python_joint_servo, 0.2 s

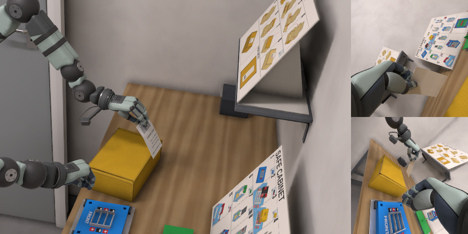R joints 130 43 34 109 -4 -6 -68, 544 -102 909, 20 34 -92, 60 70 39, 0, tips 12 35 103, 18 42 105, 4 41 105, -11 42 103. L joints 141 -3 5 107 -3 48 -19, 656 134 971, 73 7 -68, -66 32 -68, 0, tips 13 -34 104, 20 -46 105, 6 -43 105, -9 -35 51. Torso joints 615. Base. Camera 846 -1096 1812, -7 84 -54, 98 14 10
right.servo_j([2.262, 0.753, 0.598, 1.896, -0.063, -0.104, -1.187])
right.gripper.move(0.000)
right.move_thumb(0.012, 0.035, 0.103)
right.move_index(0.018, 0.042, 0.105)
right.move_middle(0.004, 0.041, 0.105)
right.move_ring(-0.011, 0.042, 0.103)
left.servo_j([2.461, -0.058, 0.093, 1.865, -0.044, 0.839, -0.336])
left.gripper.move(0.000)
left.move_thumb(0.013, -0.034, 0.104)
left.move_index(0.020, -0.046, 0.105)
left.move_middle(0.006, -0.043, 0.105)
left.move_ring(-0.009, -0.035, 0.051)
torso.move(0.615)
base.move(0.000, 0.000, 0.000)

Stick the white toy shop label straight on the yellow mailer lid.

right.servo_j([2.251, 0.744, 0.601, 1.880, -0.066, -0.111, -1.184])
right.move_thumb(0.012, 0.038, 0.103)
right.move_index(0.018, 0.039, 0.104)
right.move_middle(0.004, 0.040, 0.105)
right.move_ring(-0.011, 0.043, 0.103)
left.servo_j([2.448, -0.058, 0.090, 1.849, -0.048, 0.831, -0.338])
left.move_thumb(0.013, -0.036, 0.103)
left.move_index(0.020, -0.045, 0.105)
left.move_middle(0.006, -0.042, 0.104)
base.move(-0.033, -0.008, -0.003)
